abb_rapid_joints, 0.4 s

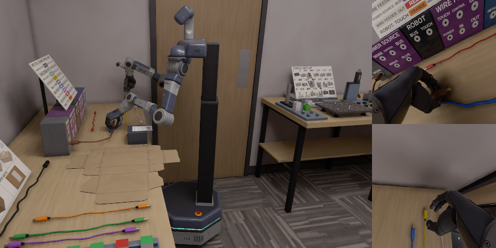R joints 43 51 -48 83 19 -112 110, 538 -355 144, 27 29 -92, -17 -92 -35, 28, tips 15 25 124, 24 69 125, 6 68 125, -10 40 66, -21 39 59. L joints 57 30 -94 99 -5 -67 71, 507 141 21, 17 -14 -98, -93 -36 -11, 18, tips 14 -23 124, 25 -55 126, 6 -56 126, -10 -40 66, -22 -39 59. Torso joints 652. Base. Camera -47 1788 667, 4 -94 -35, -100 -5 2
T_ROB_R: MoveAbsJ [43.1,51.3,-48.1,83.0,19.0,-112.4,109.9], vmax, fine, tool0;
T_ROB_R: g_MoveTo 28.5;
T_ROB_R: Set_thumb [15.1,25.1,124.1];
T_ROB_R: Set_index [23.8,68.8,125.4];
T_ROB_R: Set_middle [5.9,68.3,125.3];
T_ROB_R: Set_ring [-9.7,40.3,66.1];
T_ROB_R: Set_little [-21.5,39.1,59.3];
T_ROB_L: MoveAbsJ [57.1,29.6,-94.2,98.7,-5.3,-67.2,70.8], vmax, fine, tool0;
T_ROB_L: g_MoveTo 17.6;
T_ROB_L: Set_thumb [14.5,-22.8,123.7];
T_ROB_L: Set_index [24.8,-54.8,125.8];
T_ROB_L: Set_middle [6.0,-56.0,125.7];
T_ROB_L: Set_ring [-9.8,-40.0,66.0];
T_ROB_L: Set_little [-21.7,-39.5,59.4];
Set_torso [651.9];
Set_base [0.0,0.0,0.0];

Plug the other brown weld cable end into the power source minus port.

T_ROB_R: MoveAbsJ [43.0,51.5,-48.0,82.8,19.0,-112.4,109.9], vmax, fine, tool0;
T_ROB_R: g_MoveTo 28.9;
T_ROB_R: Set_thumb [15.0,24.9,124.1];
T_ROB_R: Set_index [23.8,69.6,125.7];
T_ROB_R: Set_middle [6.0,68.7,125.0];
T_ROB_R: Set_ring [-9.7,40.4,65.5];
T_ROB_R: Set_little [-21.0,39.4,58.5];
T_ROB_L: MoveAbsJ [57.4,29.0,-95.1,97.5,-6.7,-66.2,71.5], vmax, fine, tool0;
T_ROB_L: g_MoveTo 0.6;
T_ROB_L: Set_thumb [16.1,-41.7,120.2];
T_ROB_L: Set_index [21.4,-44.1,122.0];
T_ROB_L: Set_middle [5.6,-46.4,121.3];
T_ROB_L: Set_ring [-9.8,-40.0,63.0];
T_ROB_L: Set_little [-20.7,-39.5,57.4];
Set_base [0.0,-0.1,0.0];
